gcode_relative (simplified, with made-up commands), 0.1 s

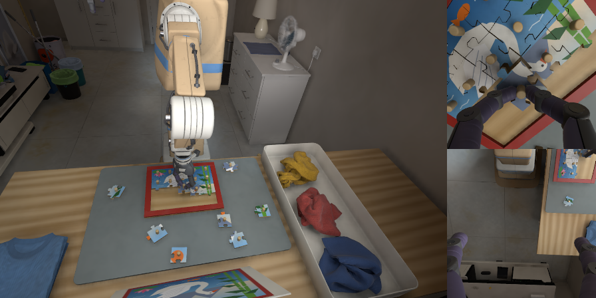R 279 54 616, 0 0 -100, 0 100 0, 126, tips 0 -74 146, 0 74 147. L 35 395 69, 0 0 -100, -72 70 0, 7, tips 0 11 146, 0 -12 146. Base. Camera 59 970 805, -21 -71 -68, -98 19 10

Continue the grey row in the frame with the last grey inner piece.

T2 G91 G1 X0.3 Y0.2 Z-2.8 A0.0 B0.0 C0.0 S0.0
